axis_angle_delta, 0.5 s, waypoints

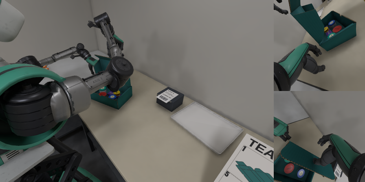R 615 -1 261, -13 -1 -99, 99 2 -13, 58, tips 15 11 124, 24 84 125, 6 84 126, -10 40 66, -21 39 59. L 620 189 71, 1 -10 -99, -12 99 -10, 42, tips 15 -18 125, 23 -75 126, 6 -76 126, -10 -40 66, -22 -39 60. Base. Camera -36 -558 576, 70 43 -57, 51 -86 -2

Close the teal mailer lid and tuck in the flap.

right position: -8.3 -0.3 -5.0; rotation: 0.02 1.00 0.05 1.3; gripper: 6.0; thumb: 0.0 -0.2 0.0; index: 0.0 0.0 0.0; middle: 0.0 0.0 0.0; ring: 0.0 0.0 0.0; little: 0.0 0.1 -0.1
left position: 1.8 -2.0 -1.2; rotation: 0.55 0.01 -0.83 3.6; thumb: 0.0 0.0 0.0; index: 0.0 0.0 0.0; middle: 0.0 0.0 0.0; ring: 0.0 0.0 0.0; little: 0.1 0.0 0.0
base: 0.0 0.0 0.0
